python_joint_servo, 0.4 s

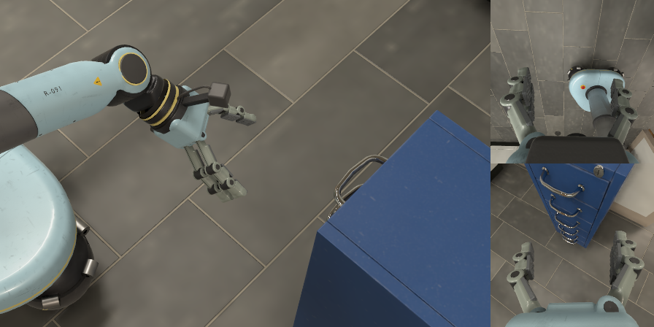R joints -13 15 82 -37 -49 -96, 347 -489 615, 40 -62 -68, -84 -55 0, 104. L joints 27 0 89 0 -114 0, 505 241 823, 0 0 -100, 0 -100 0, 104. Torso joints 446. Camera -49 -842 1534, 37 33 -87, 69 -72 2
right.servo_j([-0.221, 0.256, 1.431, -0.648, -0.862, -1.679])
right.gripper.move(0.104)
left.servo_j([0.477, 0.001, 1.556, 0.001, -1.995, 0.001])
left.gripper.move(0.104)
torso.move(0.446)

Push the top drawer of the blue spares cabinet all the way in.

finish()
